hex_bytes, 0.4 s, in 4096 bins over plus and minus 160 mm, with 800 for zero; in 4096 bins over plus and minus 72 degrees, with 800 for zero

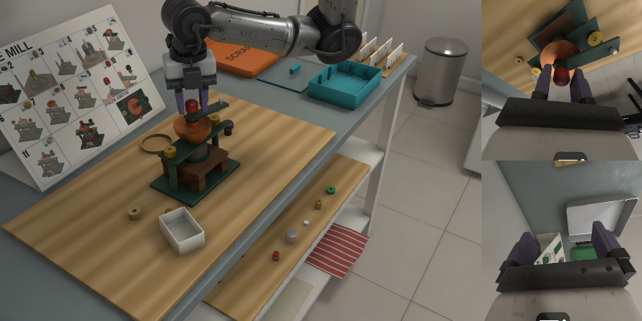R -496 301 600, 0 100 0, 85 0 -53, 94. L -99 479 822, 0 100 0, 97 0 23, 34. Base. Camera 1526, 0 60 80, 100 0 0

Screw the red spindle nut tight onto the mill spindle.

800800800800800800000800800800800800800D8E800800800
